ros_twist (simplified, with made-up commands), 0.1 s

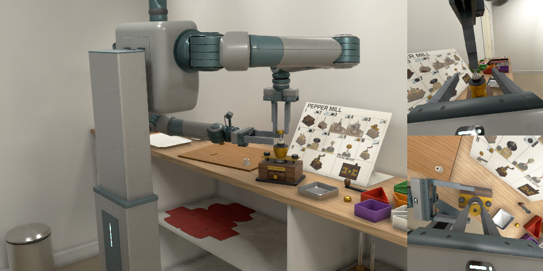R 513 -125 204, 0 0 -100, 41 -91 0, 35. L 506 -104 170, 41 -91 0, -91 -41 0, 100. Base. Camera -842 -1400 607, 59 78 -22, 79 -61 -3

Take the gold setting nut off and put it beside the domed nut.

right_twist: {linear: {x: 0.000, y: 0.002, z: 0.035}, angular: {x: 0.00, y: 0.00, z: 0.00}}
right_gripper: {position: 0.018}
left_twist: {linear: {x: 0.007, y: -0.003, z: 0.001}, angular: {x: 0.00, y: 0.00, z: 0.00}}
left_gripper: {position: 0.100}
cmd_vel: {linear: {x: 0.000, y: 0.000}, angular: {z: 0.00}}
